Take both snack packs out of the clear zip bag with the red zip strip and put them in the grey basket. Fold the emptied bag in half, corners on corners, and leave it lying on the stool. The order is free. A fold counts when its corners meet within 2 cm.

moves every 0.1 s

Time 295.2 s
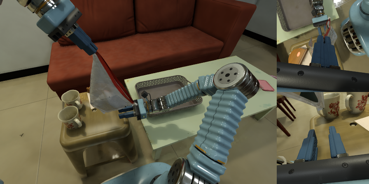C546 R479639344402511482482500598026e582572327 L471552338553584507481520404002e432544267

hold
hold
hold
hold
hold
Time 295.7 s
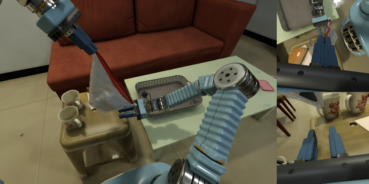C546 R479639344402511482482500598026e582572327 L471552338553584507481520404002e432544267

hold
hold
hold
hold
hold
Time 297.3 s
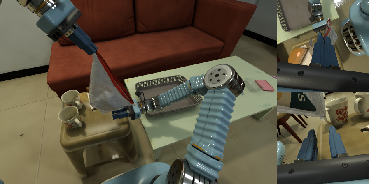C546 R470637341404501471471514595023e578577334 L471552338553584507481520404002e432544267

R473492491488492505494
R477492492493495503500
R481492493
R486494494 L500498498
R490495496
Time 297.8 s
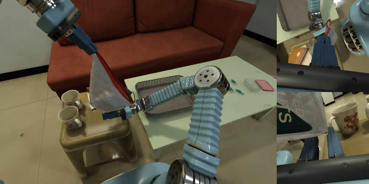C546 R460634338406495465465521591021e572582340 L471551338553584507481520404002e433544267

R495497498
R498498499500500500503
hold
R500498499500500500476
hold
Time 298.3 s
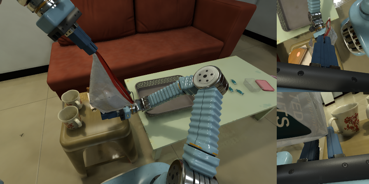C546 R459633338406495465465522591013e571583340 L471551338553584507481520404002e433544267

hold
hold
hold
hold
hold
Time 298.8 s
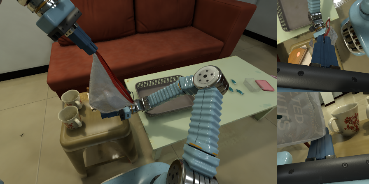C546 R460633338406495465465522591001e571582340 L471551338553584507481520404002e433544267

hold
hold
hold
hold
hold
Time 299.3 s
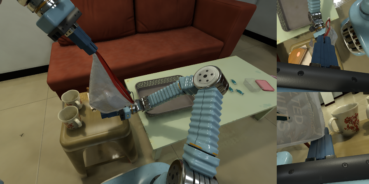C546 R460633338406495465465522591001e571582340 L471551338553584507481520404002e433544267

hold
hold
hold
hold
hold
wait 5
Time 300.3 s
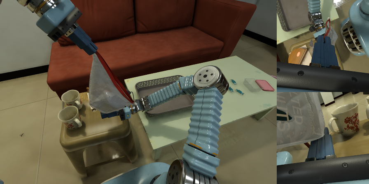C546 R460633338406495465465522591001e571582340 L471551338553584507481520404002e433544267

hold
hold
hold
hold
hold
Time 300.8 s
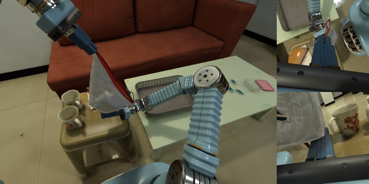C546 R460633338406495465465522591001e571582340 L471551338553584507481520404002e432544267

R500499500
R502498503502502500500 L500498499501501500500
R504497507503503500500 L500498499503502500500
R507495513506505500500 L500498499505504501500
R511494520509508500500 L500499499508505501500
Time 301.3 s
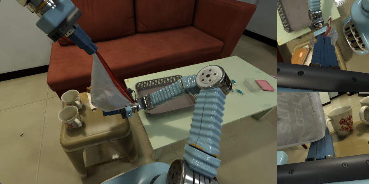C546 R462633342405497470470516594001e573581338 L471551338553585509477524406002e432544266

R515493526512511500500 L501498499510507501500
R517492530514512500500 L501498498511507502500
R517492532514513500500 L502498499511508502500
R518492532514513500500 L502498499512508502500
R518491532514513501500 L502499500512508502500
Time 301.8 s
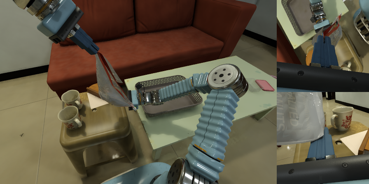C546 R470629358400501491491493599001e579576332 L472551338552584518463541416002e430542260

R519491531515512501500 L503499501512508502500
R520492530514512500500 L506500503511508502500
R521494529514513500500 L508501504511508502500
R525494531513512500500 L511502505510506501500
R529496531511510500500 L513504507509503501500
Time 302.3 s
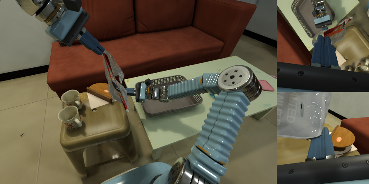C545 R482626374401501512511469594001e585574327 L476553341552581527452554430002e429540255

R534497533509509499500 L517505510508500501500
R538499532507508499500 L520507513507497500500
R542501532506507499500e513506494 L524509515506496499500
R544502531506507499500e513508496 L526511516505495499500
R544503530506507498500e512508497 L527512517505495500500
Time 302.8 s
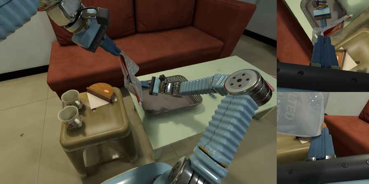C546 R502627390403500525523457588001e591575323 L488558349550578538455560434001e432540256

R543503529506506498500 L527511517506496500500
R544504530505507499500 L528512517506496499500
R544503529506507499500 L528512516506496499500
R544503527508506497500 L530514516505496500500
R544504527510506496500 L532516516504496500500
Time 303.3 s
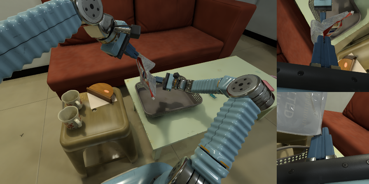C546 R525630405406500535529447579001e595580323 L503566358547574548460566437001e438540260

R543503527512505495500 L533518516504496500500
R542503526512505495500 L531517514504497500500
R541503524511505495500 L530516513504497500500
R537503521510505496500 L527515512503497500500
R530502518508504497500 L522512509502497500500
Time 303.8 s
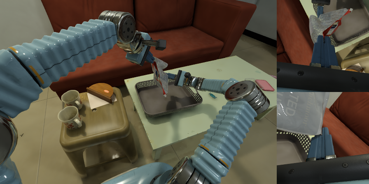C546 R545633418409500542530430565001e598588325 L518575365544572554462569438001e447542267

R523501514507503497500 L517508506502498500500
R516500509505502498500 L511505504
R510499505503502499500 L507502502502499499500
R504499503
L501498499
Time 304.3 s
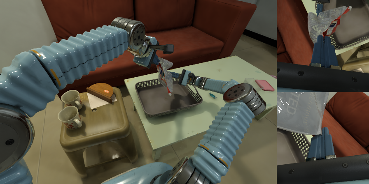C546 R551634422411500545530426560001e599593326 L523578367543570556464571439001e451543268

L499498499500500500500
hold
hold
R500497499
hold
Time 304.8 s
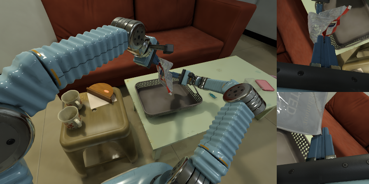C546 R551634422411500545530426560001e599592326 L523578367543571556464570439001e451543269

hold
hold
hold
hold
hold
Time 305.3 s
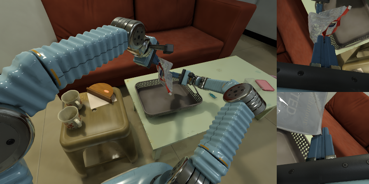C546 R551634422411500545530426560001e599592326 L522578367543571556464570439001e451543269

hold
R501497501503500498500 L498503498
R502495503506501497500 L496509497501500501500
R503491507510502495500 L492519497502501501500
R505488510513502493500 L490526496503501501500
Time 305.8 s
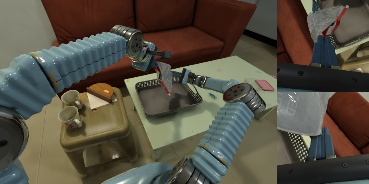C546 R553632424411500546527419552001e599593326 L521584367543570557463571440001e450543268

R506486511516503491500 L489533495504501501500
R506486511517503491500 L489535494504501501500
R505485510517503492500 L490535495503502502500
R504486508517502493500 L492534495503502502500
R504485506517502494500 L494533494503501502500
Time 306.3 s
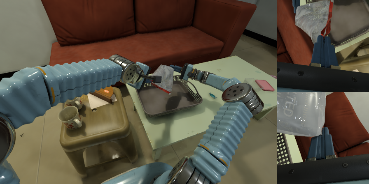C546 R555626429413498550516404524001e599593327 L516603365542568560459574446001e447542266

R503485504517501495500 L495532494503501501500
R502485503517501496500 L496532495503501501500
R502485502518501496500 L496533496503501502500
R502485500517501495500 L498532496503501502500
R500485499515500494500 L499531497503501502500
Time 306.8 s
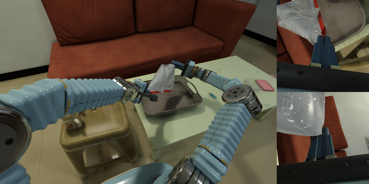C546 R556619431414490549508400494001e599595327 L514620363542566563456575450001e451542267

R499486497514500494500 L500529498503502502500
R499487497513500493500 L501529499503502502500
R499487496513500493500 L502528501503502502500
R498487495513500492500 L503528502503502503500
R498487494513500492500 L505527503503502503500
